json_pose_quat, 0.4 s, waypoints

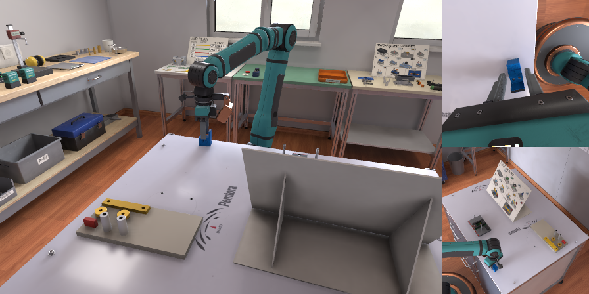R 432 -141 49, 0 0 -100, -98 -18 0, 39. Base. Camera 1367 232 520, -84 -28 -47, -31 95 0
{"arm": {"position": [0.432, -0.141, 0.049], "rotation": [0.001, 0.769, -0.639, -0.001], "gripper": 0.039}, "base": [0.000, 0.000, 0.000]}

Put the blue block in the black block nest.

{"arm": {"position": [0.432, -0.142, 0.034], "rotation": [0.001, 0.769, -0.639, 0.000]}}
